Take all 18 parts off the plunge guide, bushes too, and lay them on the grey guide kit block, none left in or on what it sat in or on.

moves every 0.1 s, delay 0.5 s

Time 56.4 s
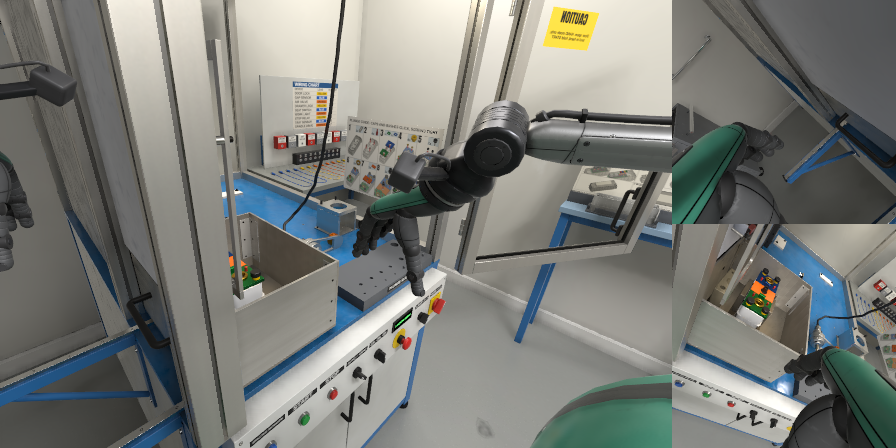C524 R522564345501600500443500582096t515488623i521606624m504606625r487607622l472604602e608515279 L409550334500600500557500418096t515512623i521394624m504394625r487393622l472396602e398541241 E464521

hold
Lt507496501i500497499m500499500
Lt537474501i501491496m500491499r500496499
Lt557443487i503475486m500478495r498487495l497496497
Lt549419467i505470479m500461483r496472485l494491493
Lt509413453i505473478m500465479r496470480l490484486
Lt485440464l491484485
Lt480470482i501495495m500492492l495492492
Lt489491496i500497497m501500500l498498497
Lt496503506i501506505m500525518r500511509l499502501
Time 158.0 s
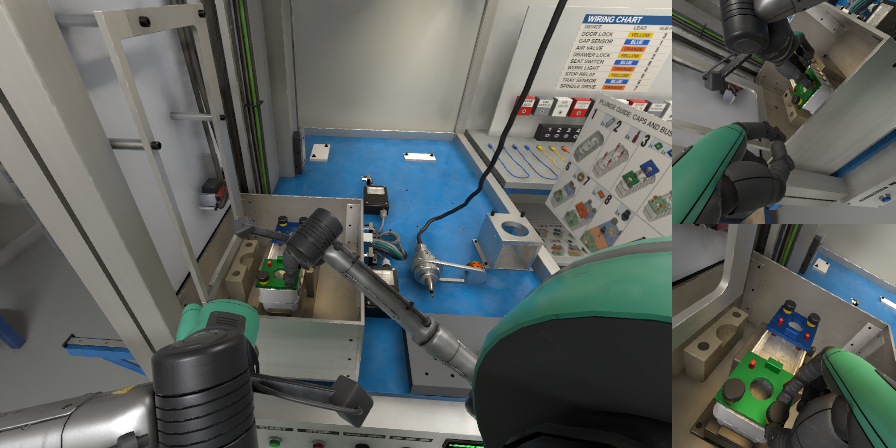C536 R480619359479598498493500600010t515528624i515564626m506543574r490541566l479539559e560604294 L469595300465593508502509400000t533422595i529390621m505460564r490463559l478462554e403555249 E464536

R499499498509452496500m500500497r500500497l500500498
R500500498510452497500m500500497l500500498
R500500498510452499500m500500497r499501497l500500498
R501500498509452501500
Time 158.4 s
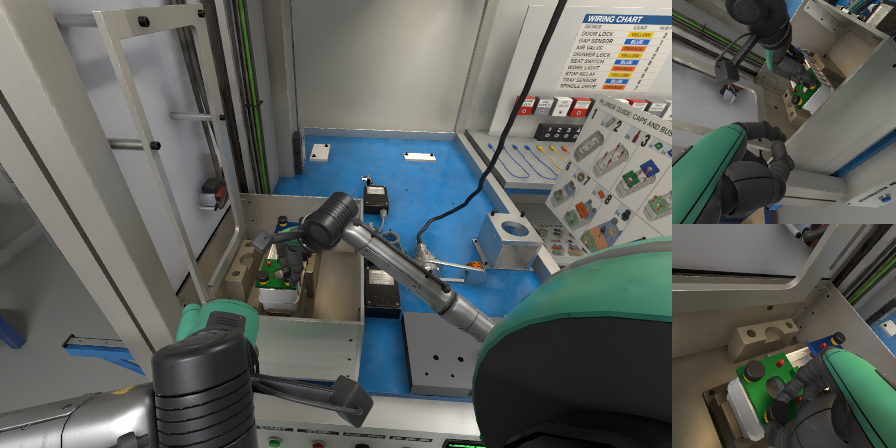C536 R480619359495600495434500575008t516530624i515562625m506543571r490541562l479539556e568596303 L469595300465593508502509400000t533422595i529390621m505460564r490463559l478462554e403555249 E464536

R501500499508451502500m500500497r500501498l500501498
R502500499505451502500
R502500500503451502500
R501501501502450502500m500501499r499501499l500501499
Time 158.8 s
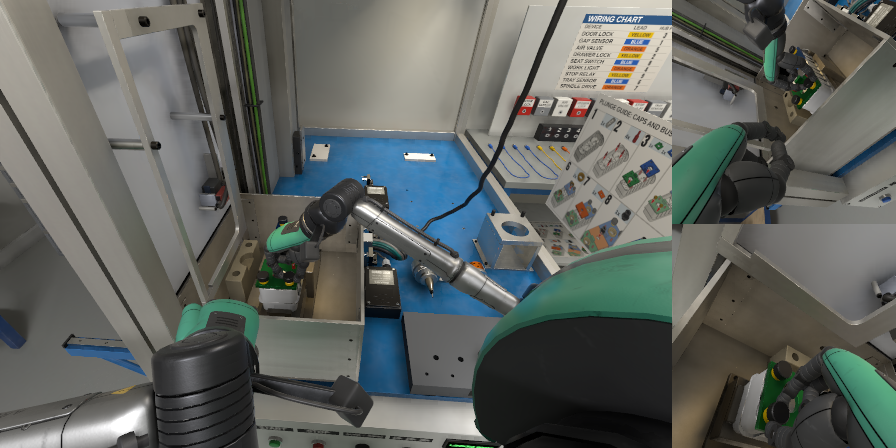C536 R480619359502600509401500512008t516530624i515562625m506544567r491540559l479539553e570588309 L469595300465593508502509400000t533422595i529390621m505460564r490463559l478462554e403555249 E464536

R501500501501452501500
R501500501501460501500
R500500501500469501500
R500500500500483500500
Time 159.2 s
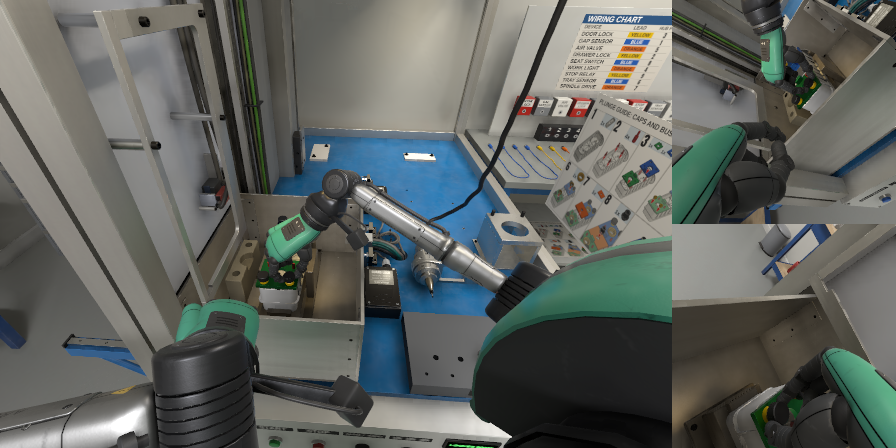C536 R480619359489598516418500443008t516530624i515562625m506544564r490541557l479540551e563585316 L469595300465593508502509400000t533422595i529390621m505460564r490463559l478462554e403555249 E464536

R500500500500494499500
hold
hold
R500499499501504501500t500511497i502488497r500501500
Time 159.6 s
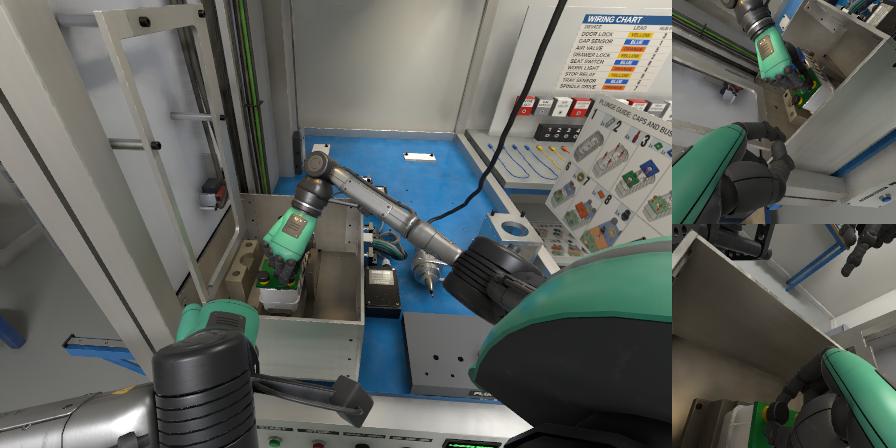C536 R480619359479597507469500405008t516530624i515562625m506545563r490542556l478541551e550580322 L469595300465593508502509400000t533422595i529390621m505460564r490463559l478462554e403555249 E464536

R499498498501510501500t500504499i501496499r500501500
R499498498501521502500t500499500i500501500r500499500e524506493
R500499498501532503500t500499500r500499500
R500499498502544504500t500499500i499502500
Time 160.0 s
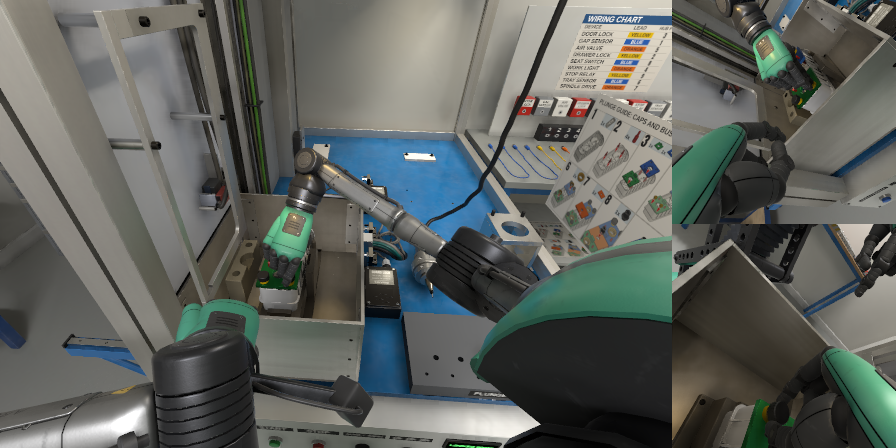C536 R480619359478598504479500402008t516530624i515562625m506545563r490542556l478541551e548579323 L469595300465593508502509400000t533422595i529390621m505460564r490463559l478462554e403555249 E464536

R500500498503553504500t501498500i500502500
R499500498502555502500i500502500
R498499498500555501500
R497499500496555500500i500502500m500500502r500499502l500499501e512509485
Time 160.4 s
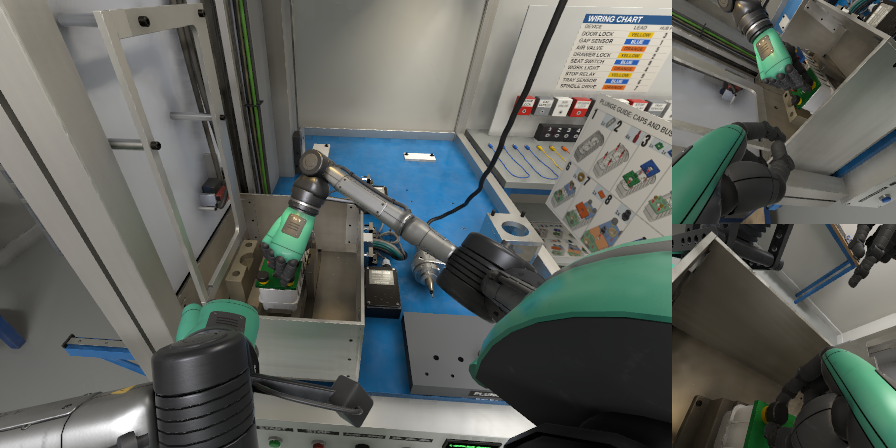C537 R480619358479597511457501410011t516528624i516564626m506545563r490542556l478541551e558582319 L469595300465593508502509400000t533422595i529390621m505460564r490463559l478462554e403555249 E464536

R497499502492555501500t499500500m500499506r500498503l500499503
R498499503489556503500m500499507r500499506l501498507
R499500503487556505500m500500504r500500504
R501500503487555509500m500500502r500500502l500500503
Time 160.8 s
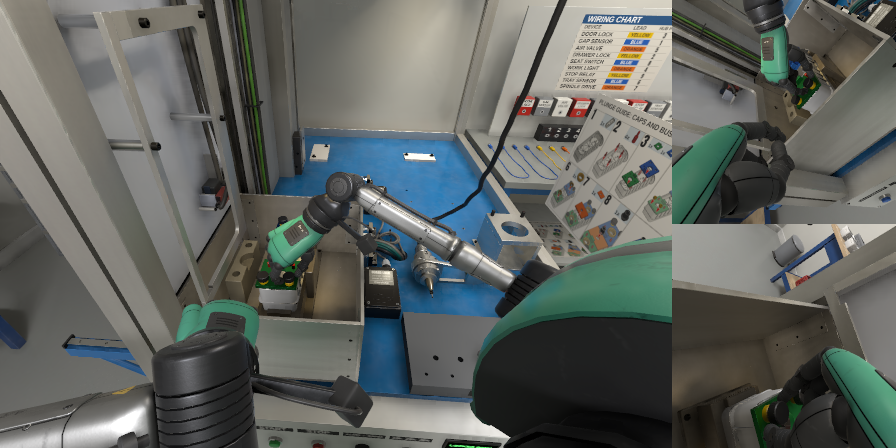C536 R480619358491596527406501465014t516526624i515566626m506545563r490542556l478541551e574585310 L469595300465593508502509400000t533422595i529390621m505460564r490463559l478462554e403555249 E464536

R503500503489555512500m500500502r500500502l500500502e477526481
R504501502491554514500
R504501500493553516500m500500502r500500502
R504501499496545515500m500500502r500500502l501500501
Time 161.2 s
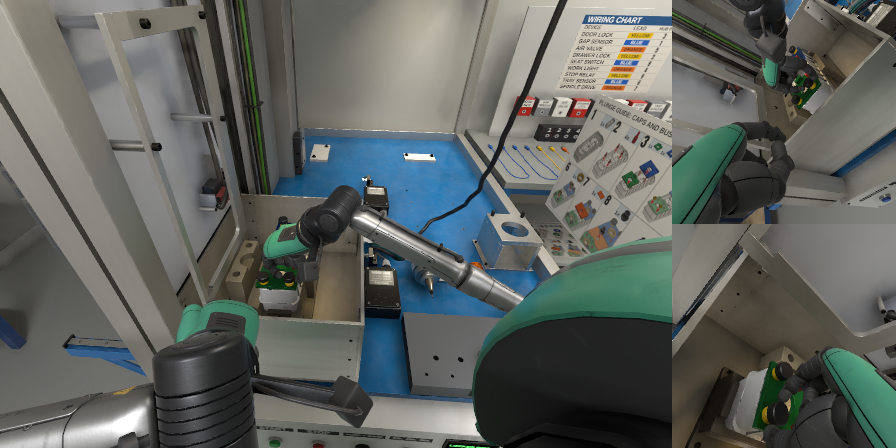C536 R480619358506599513411500546015t515526625i515568626m506543569r490540561l479539556e570592305 L469596300465593508502509400000t533422595i529390621m505460564r490463559l478462554e403555249 E464536

R503501498499534512500m500500502r500500502
R502501499500519506500m500500502l500500501
Rm500500502r500500501
hold
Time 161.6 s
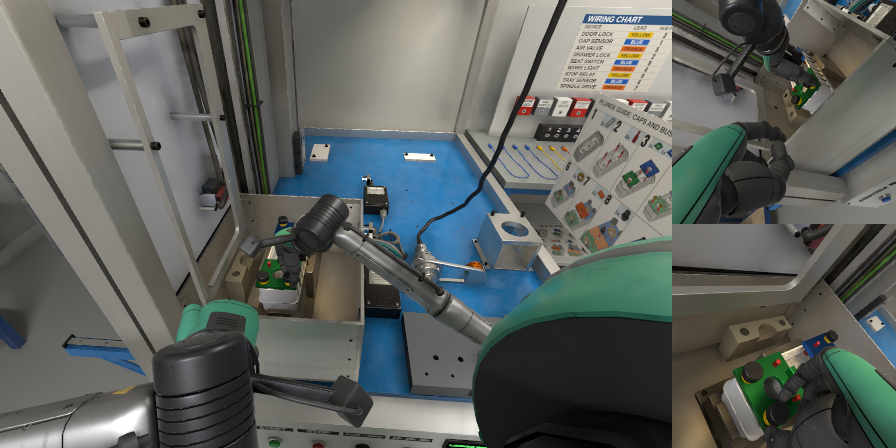C536 R480619359489599498472499596015t515526625i515568626m506543571r490540564l478539558e561603296 L469595300465593508502509400000t533422595i529390621m505460564r490463559l478462554e403555249 E464536

hold
R499500500t500503500i500497500
R499499500500498500500t500505500i500494500
R500499500500496499500t500505500
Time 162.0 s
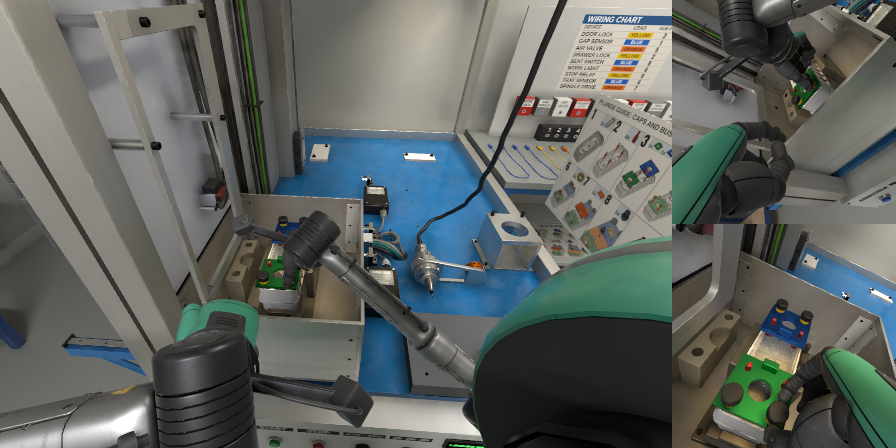C536 R481619359474596504513500599015t515526625i515568626m506543573r490540566l479539560e556607291 L469595300465593508502509400000t533422595i529390621m505460564r490463559l478462554e403555249 E464536

R500500500500493498500t500500499i500494500
R499500501500484497500t500504499i500495499
R499500502500474494500t500510498i501490497m500501498r500500498l501500498
R498500501502463492500t501516496i503485495m500500497r500500497
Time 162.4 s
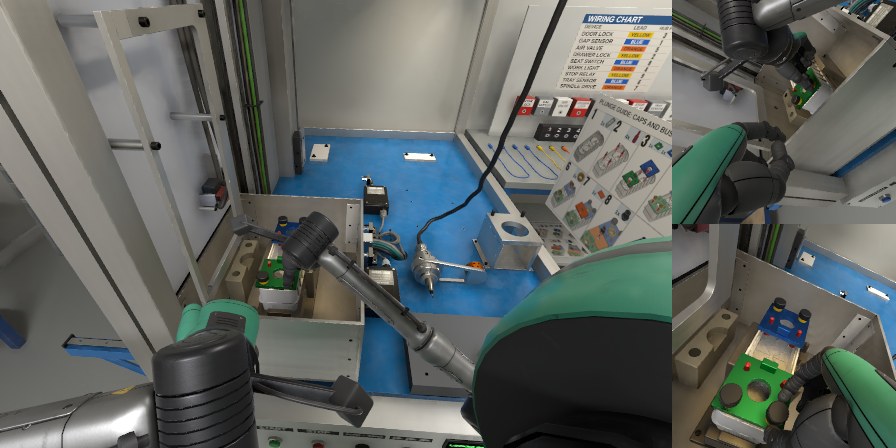C536 R480619359474597503513500599012t515527625i515567626m506543574r490540566l478539560e556607291 L469595300465593508502509400000t533422595i529390621m505460564r490463559l478462554e403555249 E464536

R498499501503455491500t501517495i503485494m500500497r500500497l501500497
R498499500505452491500t501518495i503484495m500500497r500500497
R497500500507452492500t500517495m500500497r500500497l501500497
R498500499508452494500i502484495m500500497r500500497
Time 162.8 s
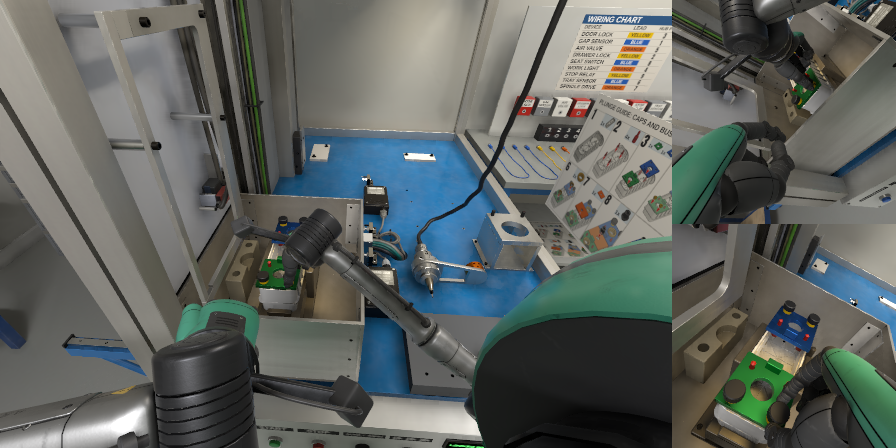C536 R480619359478598499494500600009t516529624i515563626m506543574r490540566l478539560e560604294 L469595300465593508502509400000t533422595i529390621m505460564r490463559l478462554e403555249 E464536

R499500498509452495500m500500497r500500497l500500498
R499500498510452497500m500500497r500501497l500500498
R500501498510451499500
R501501499509451501500m500500497r500501498l500501498
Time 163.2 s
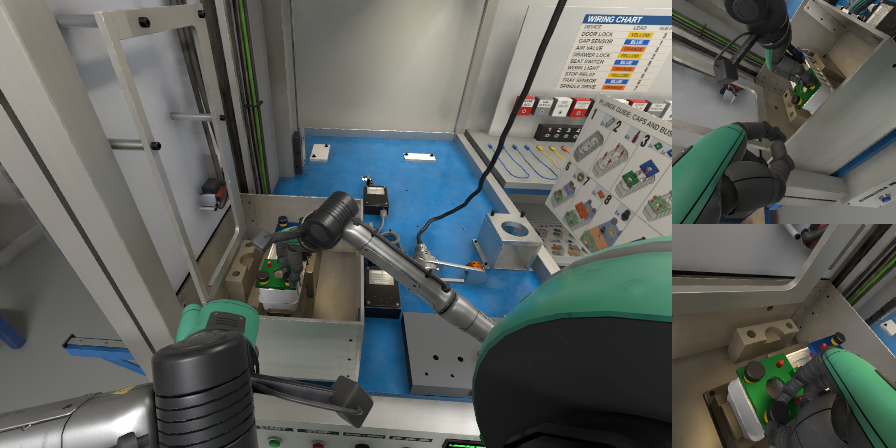C536 R480619359495600495434500575008t516530624i516562626m507544570r490540562l479539556e568596303 L469595300465593508502509400000t533422595i529390621m505460564r490463559l478462554e403555249 E464536

R501501499508451502500
R501501500506451502500
R501501501503450502500m500501498r499501499l500501499
R501501501502450502500
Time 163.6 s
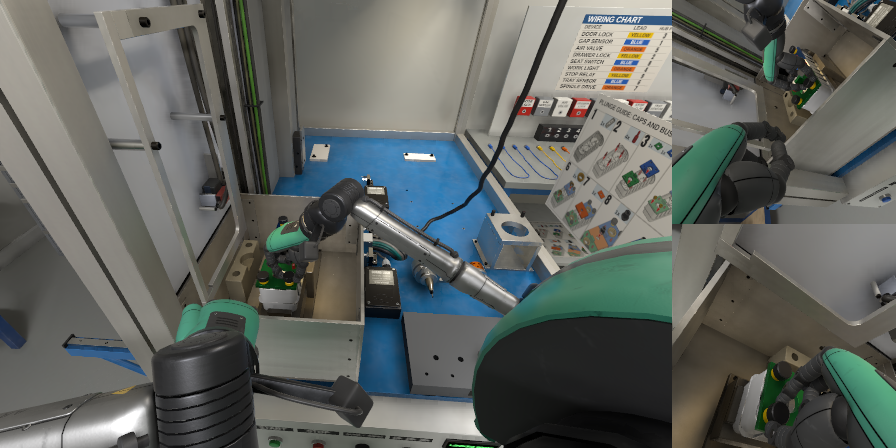C536 R480619359501600509401500513008t516530625i516562626m507544566r490540558l479539553e570588309 L469595300465593508502509400000t533422595i529390621m505460564r490463559l478462554e403555249 E464536

R501501501501452502500
R500501501501459501500r500502499l500501499
R500500501501469501500
R500500501500483500500
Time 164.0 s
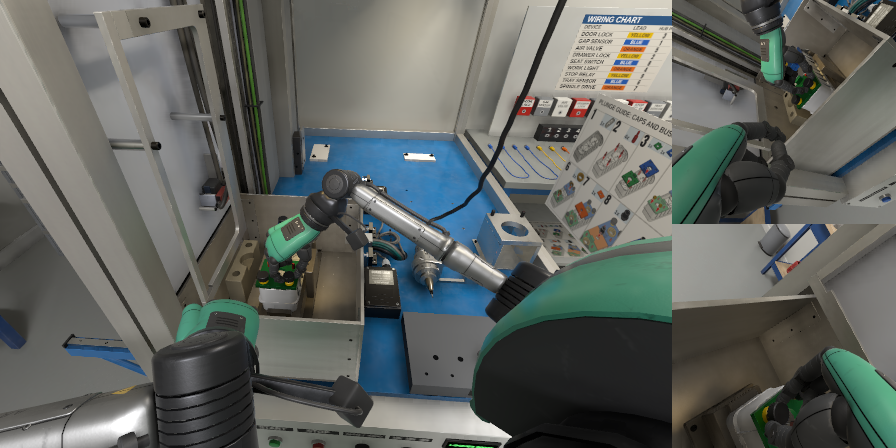C536 R480619359489598516418500443008t516530624i516562626m507544564r490541557l479540552e563585316 L469595300465593508502509400000t533422595i529390621m505460564r490463559l478462554e403555249 E464536

hold
hold
R499499499500503500500t500512497i502487496
R499498498501509501500t500504499i501496499
